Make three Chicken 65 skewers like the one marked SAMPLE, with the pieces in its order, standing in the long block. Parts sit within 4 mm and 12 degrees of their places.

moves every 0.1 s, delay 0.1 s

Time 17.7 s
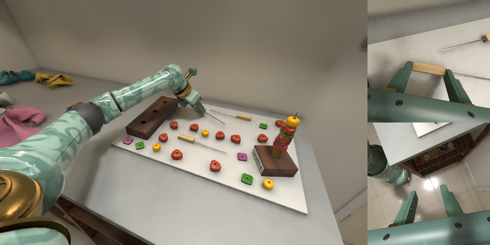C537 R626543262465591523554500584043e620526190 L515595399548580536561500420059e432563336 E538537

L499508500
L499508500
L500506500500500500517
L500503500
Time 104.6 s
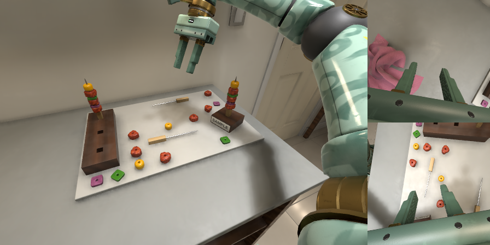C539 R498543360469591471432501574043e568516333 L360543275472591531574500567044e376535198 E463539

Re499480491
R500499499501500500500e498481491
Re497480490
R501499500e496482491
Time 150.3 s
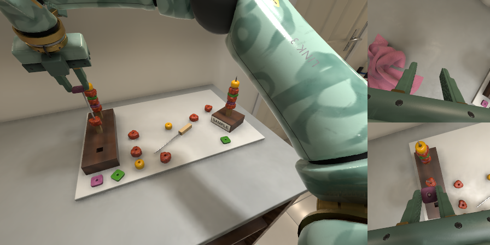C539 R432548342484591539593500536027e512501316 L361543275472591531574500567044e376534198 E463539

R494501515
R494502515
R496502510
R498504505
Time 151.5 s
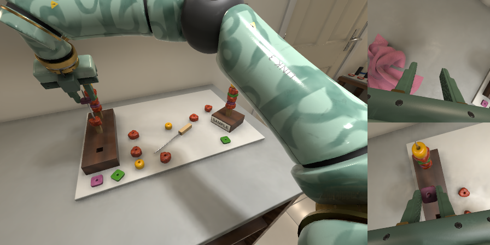C539 R429562349485591539593500536027e509509320 L361543275472591532574500567044e376534198 E463539

R501527500
R500516500
R500508499500500500517
hold
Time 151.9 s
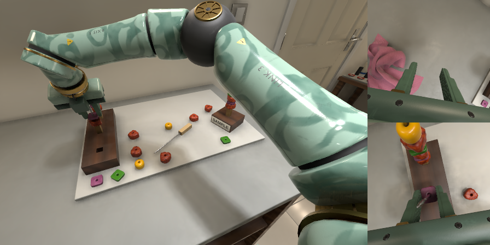C539 R429575349485591539593500537027e509515322 L361543275472591531574500567044e376534198 E463539

hold
R501499500
hold
hold
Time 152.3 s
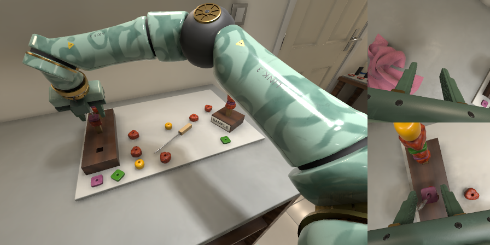C539 R429576348485591539593500537044e509515322 L361543275472591531574500567044e376534198 E463539

hold
R506491491e505489498
R513483484
R528481485
R540487493
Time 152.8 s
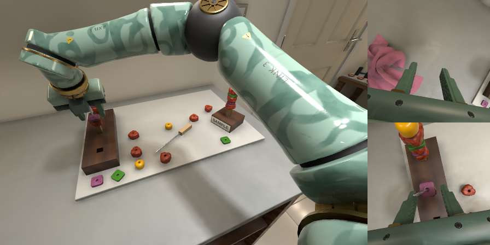C539 R431572345484591540593500537044e512511322 L360544275472591532574500567044e376535198 E463539

R546495506
R547503516
R546507521
R546508522
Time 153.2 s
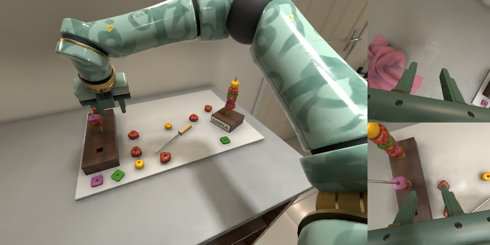C539 R450570347484590540593500537044e530507328 L360544275472591532574500567044e376535198 E463539

R546508523
R545508523
R546509523
R545509522e543507500
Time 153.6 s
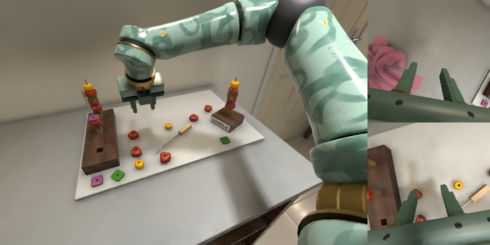C539 R469573357484591539593501537044e549510332 L360544275472591532574500567044e376535198 E463539

R546509522
R545508522500500499500e541518499
R544508522e539522498
R544510521e537524496
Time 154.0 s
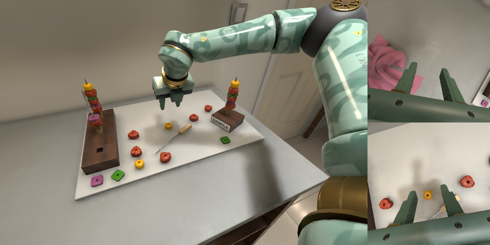C539 R489577367484591539593500537044e568515332 L361543275472591532574500567044e376535198 E463539

R540512519e533524495
R534514517
R524515512
R513513506
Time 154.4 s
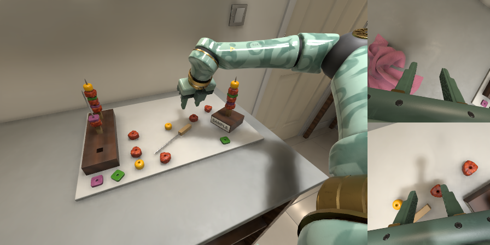C539 R506583375484591539593500537044e583525330 L360544275472591532574500567044e376535198 E463539

R505508502
hold
hold
hold
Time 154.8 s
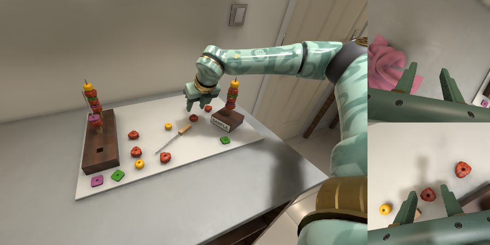C539 R509587377484591539593500537044e585528330 L360544275472591531574500567044e376535198 E463539

R499506498
R498512497
R497516496
R498517496
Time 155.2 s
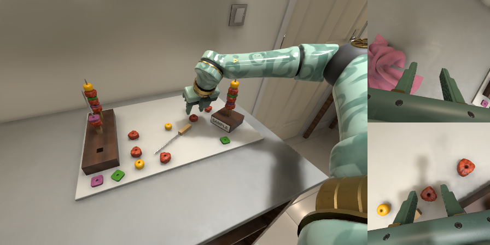C539 R509590376484591539593500537044e584529330 L360544275472591531574500567044e376535198 E463539

R499516497
R500513499e501510501
R500509499
R500505499
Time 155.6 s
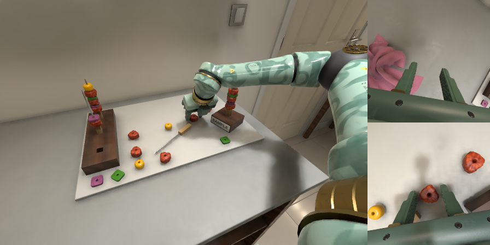C539 R508597375484591539593500537044e584531331 L361544275472591531574500567044e376534198 E463539

R500501500
hold
hold
R501499500500500500480
R501499499
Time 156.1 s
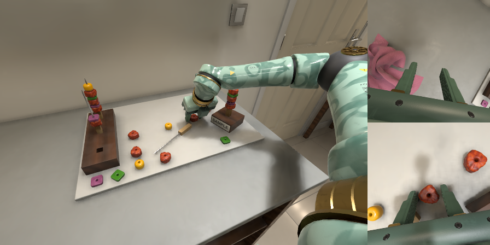C539 R508598375484591539593500537044e584532331 L361543275472591531574500567044e376535198 E463539

hold
hold
R499499500
R496493498
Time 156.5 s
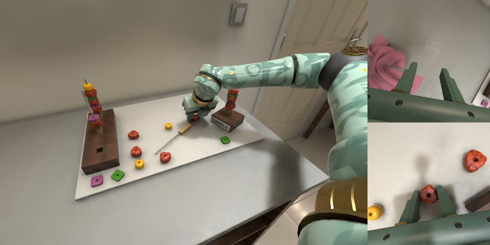C539 R508598375484591539593500537031e584532331 L361543275472591531574500567044e376535198 E463539

R492485496
R482478492
R473474487
R465472484
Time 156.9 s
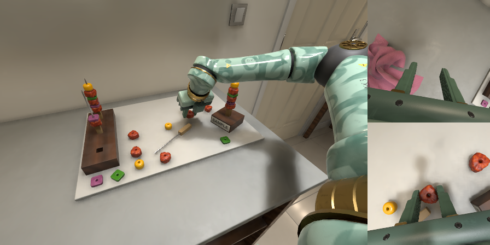C539 R502591373484591539593500537031e581530332 L361543275472591531574500567044e376535198 E463539

R460471482
R458471481
R458471481e462477502
R458473481
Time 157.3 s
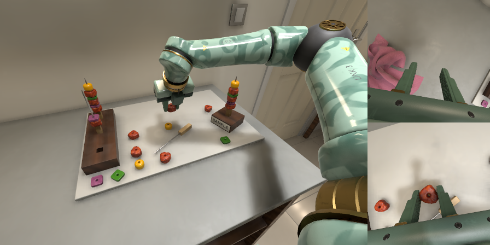C539 R485578365485591539593500537031e567522335 L361543275472591531574500567044e376534198 E463539

R457473481
R456474480
R458475480
R457474481
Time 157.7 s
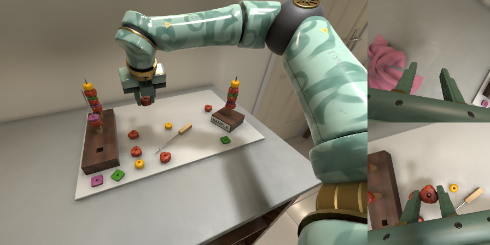C539 R466567357485591539593499537031e549513334 L361543275472591531574500567044e376534198 E463539

R457474481
R457475480
R457475480
R461477482
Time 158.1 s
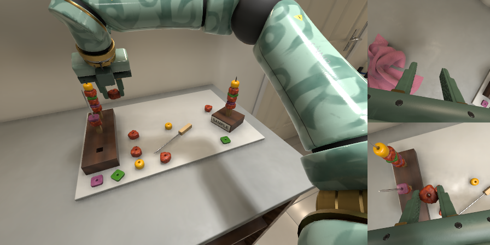C539 R447556349485591539593499537031e530507328 L361543275472591531574500567044e376534198 E463539

R465480485
R474485488
R483490492
R492494496500500501500
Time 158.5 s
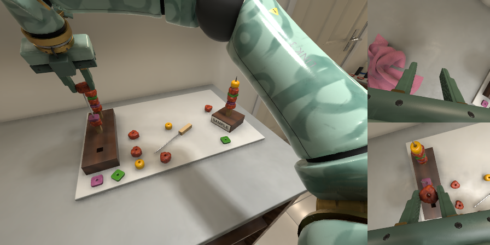C539 R433548343485591539593499537031e515504320 L361543275472591531574500567044e376534198 E463539

hold
hold
hold
R497500507
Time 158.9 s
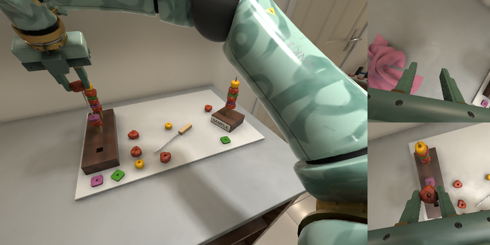C539 R432547342485591539593500537031e512504318 L361543275472591531574500567044e376534198 E463539

R493501515
R493503515
R495503510
R498504505
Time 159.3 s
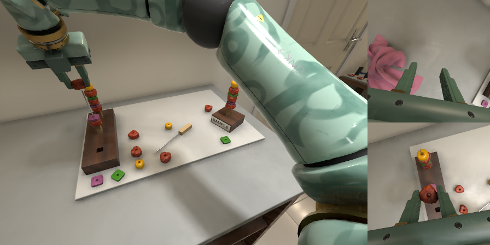C539 R429548347485591539593500537031e510506318 L361543275472591531574500567044e376534198 E463539

R500506501
R500508500
R500511500
R501516499
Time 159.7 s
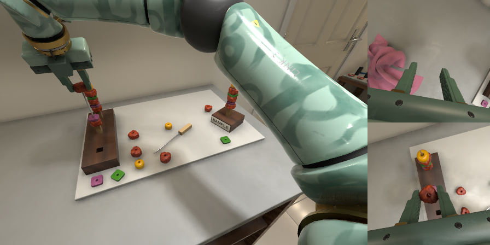C539 R429552348485591539593500537031e509508318 L361543275472591531574500567044e376534198 E463539

R501521499
R500529500
R500535500
R501533500
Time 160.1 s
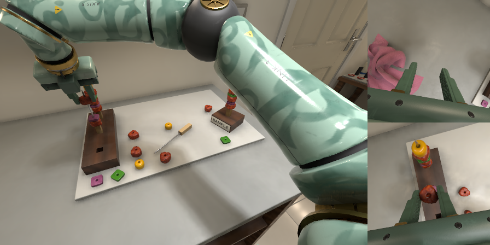C539 R429563348485591539593500537031e509512321 L361543275472591532574500567044e376534198 E463539

R501525500
R501515499
R501506499500500500513
R500502500
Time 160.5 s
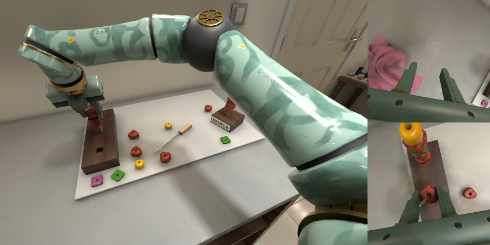C539 R429573348484591539593500537031e510517324 L361543275472591531574500567044e376534198 E463539

R500500500
hold
hold
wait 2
R505492492501505500500
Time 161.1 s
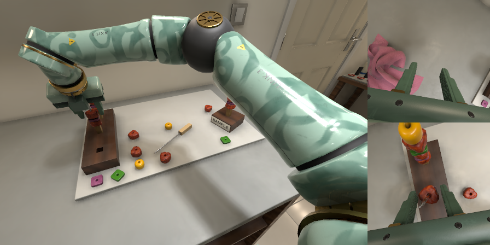C539 R429573348485591539593500537044e509518324 L361543275472591531574500567044e376534198 E463539

R512485484500510500500
R522483479500513500500
R533485481500516500500
R540492488500518500500
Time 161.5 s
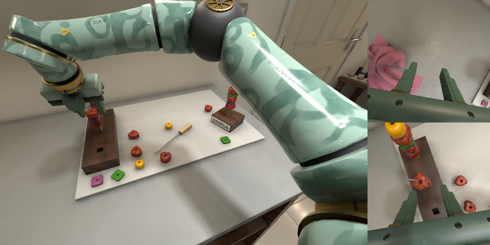C539 R436567342491590542598500522044e512512323 L361543275472591532574500567044e376534198 E463539

R545499494499519500500
R546504499499519499500
R547506502499519499500
R546508503499519499500
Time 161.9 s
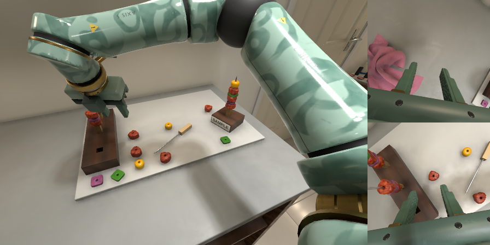C539 R455567340502590543600501494044e523508326 L361543275472591532574500567044e376534198 E463539

R546508504500519499500
R547508504500519499500
R546508504499518499500
R546508504499518500500
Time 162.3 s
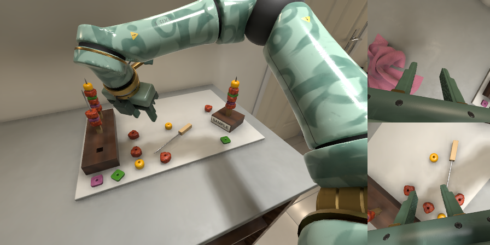C539 R475571341514591540594501467044e536508330 L361543275472591532574500567044e376534198 E463539

R546507503500519500500e531500503
R547508503500519499500
R546508503499519499500
R546508504499519499500
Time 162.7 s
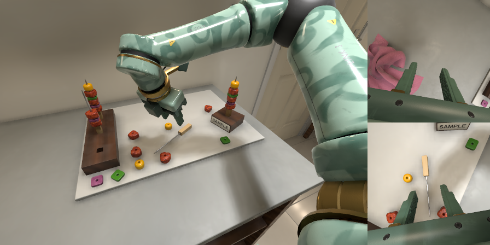C539 R494575343524591535582501442044e549509332 L360544275472591532574500567044e376535198 E463539

R546508504500518499500
R546508503500518499500
R546508503500519499500
R546508503500519499500
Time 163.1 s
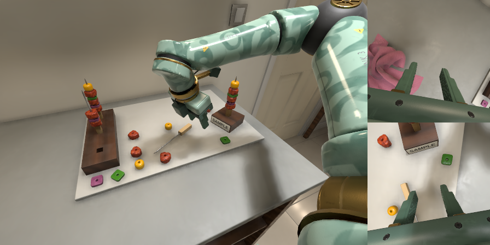C539 R514578345532591527563500422044e565513332 L360544275472591532574500567044e376535198 E463539

R545510503500518500500
R541512503500517500500e533520494
R535514502500515499500e527521495
R523514501500512499500
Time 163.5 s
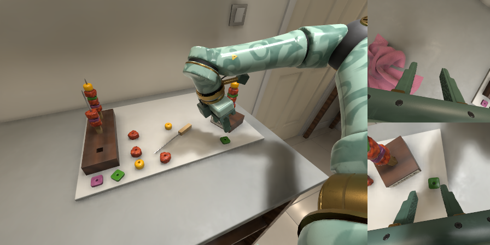C539 R532583346538591518541501409044e580519329 L360543275472591532574500567044e376535198 E463539

R512512500500508499500
R506507500
hold
hold
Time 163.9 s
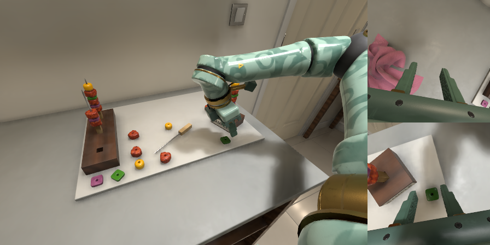C539 R537587346540591514532500405044e585524328 L361543275472591531574500567044e376534198 E463539

hold
R499505499500499500500
R498510498500498500500
R498514498500497500500
R498515498500497500500
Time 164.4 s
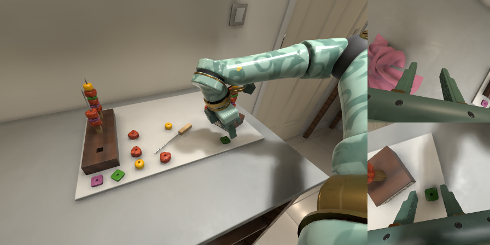C539 R536589346540591514533500406044e584525329 L361543275472591531574500567044e376534198 E463539

R499514498
R500513499
R500509499
R500504500
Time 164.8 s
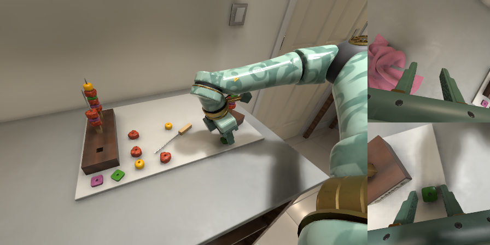C539 R536596346540590515536500407044e583528330 L361543275472591531574500567044e376534198 E463539

R500501500
hold
R500500499500500500480
hold
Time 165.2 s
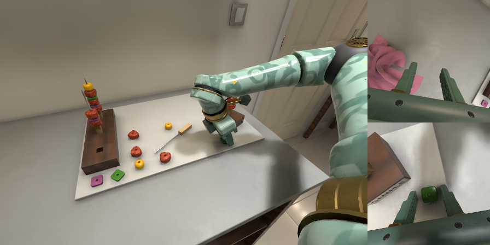C539 R536597346540591515536500407044e583528330 L361543275472591531574500567044e376534198 E463539

hold
hold
R500498500
R497493500500497501496
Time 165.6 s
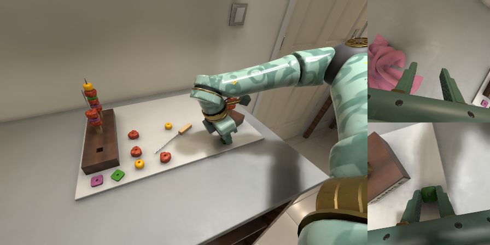C539 R535597346540590515536500407027e583528331 L361543275472591531574500567044e376534198 E463539

R492488500500494501500
R483483499500490500500
R473480498500487499500
R465478498500484500500
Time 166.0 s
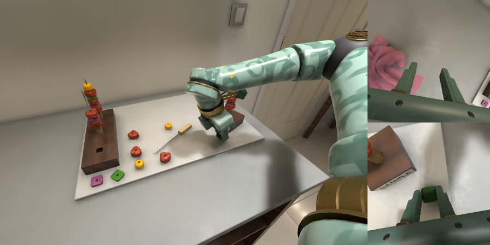C539 R530591346537591520546500411027e581526331 L361543275472591531574500567044e376534198 E463539

R461477499500482500500
R460478499500482500500
R459479498500482501500
R458480498500482501500
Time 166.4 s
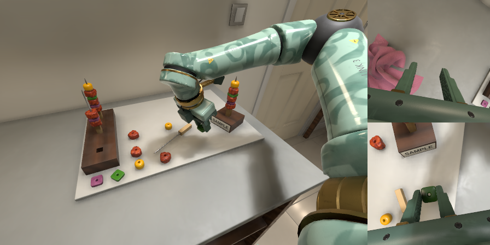C539 R513582345532590529568500427027e568518333 L361543275472591531574500567044e376534198 E463539

R459481499500482501500e470484498
R458481499500482501500
R458481498500482501500
R458481498500482500500
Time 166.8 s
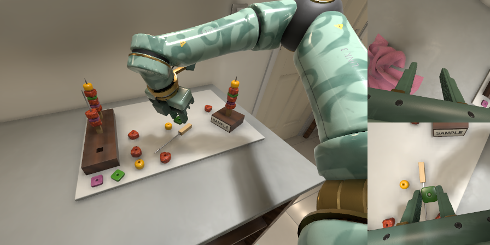C539 R494573345522591536586500448027e554511333 L361543275472591531574500567044e376534198 E463539

R458481499501482500500
R458481499501482501500
R458482498500481501500
R458482498500481501500
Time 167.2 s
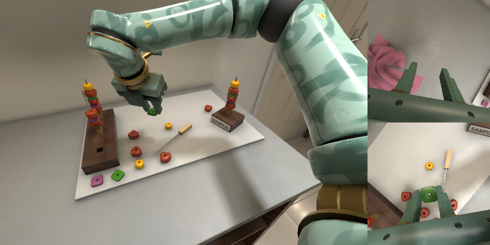C539 R475565344512591541596499474027e541506330 L361543275472591531574500567044e376534198 E463539

R458482499500482501500
R458482499501482501500
R458482499501482501500
R458483499500482501500
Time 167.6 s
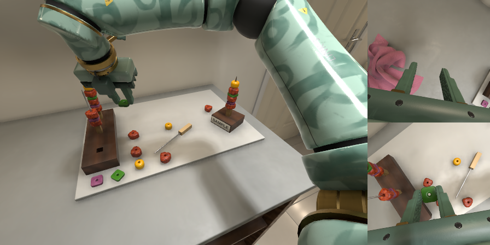C539 R456558343500591542600499501027e530504327 L361543275472591531574500567044e376534198 E463539

R457483499500482501500
R461484499501483501500
R466485499501485501500
R475489499501489501500
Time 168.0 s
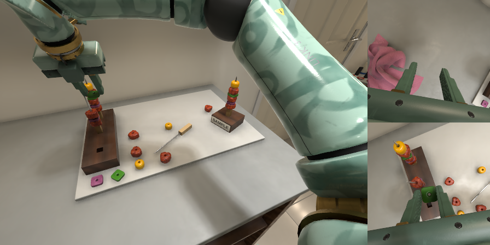C539 R438551343489591540596500527027e518504322 L361543275472591531574500567044e376534198 E463539

R483493500501493501500
R492496500500496501500
hold
R501499500500500500500
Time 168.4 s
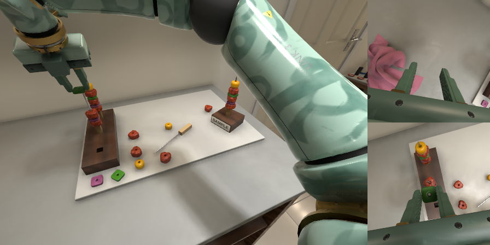C539 R431548342484591539593500537027e512505319 L361543275472591531574500567044e376534198 E463539

hold
hold
R497500507
R494501513
